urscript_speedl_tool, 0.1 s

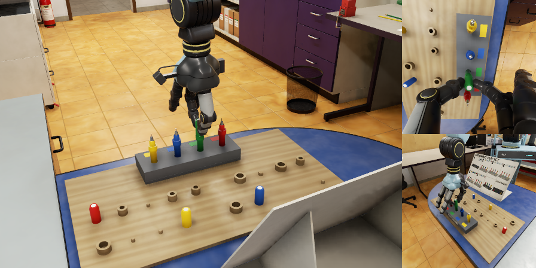R -19 444 842, -1 100 5, -38 -5 92, 13, tips 0 -20 175, 30 107 171, 0 17 177, -30 99 175. Camera 566, -2 49 87, 100 3 0

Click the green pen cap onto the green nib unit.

speedl(in_tool([0.000, 0.000, 0.000, 0.00, 0.00, 0.00]), a=5)
rq_move(255)
set_thumb([0.000, -0.070, 0.030])
set_index([0.000, 0.000, 0.000])
set_middle([0.000, 0.120, 0.050])
set_ring([0.000, 0.000, 0.000])
